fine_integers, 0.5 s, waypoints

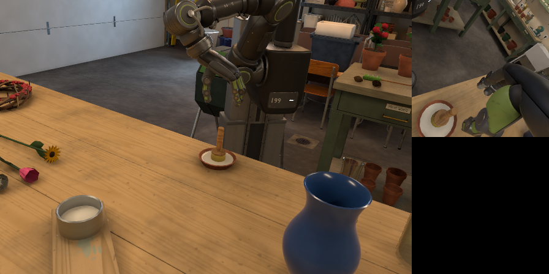R 334 -285 188, 0 0 -100, 26 97 0, 55, tips 16 14 114, 25 85 113, 6 86 114, -11 86 111, -28 85 97. Camera 1111 -537 471, -87 24 -44, 23 97 7
33389,-28476,18807,-4130,-31123,-48,5531,1572,1409,11369,2506,8547,11311,605,8574,11413,-1107,8603,11101,-2813,8474,9664

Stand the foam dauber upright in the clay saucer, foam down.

done
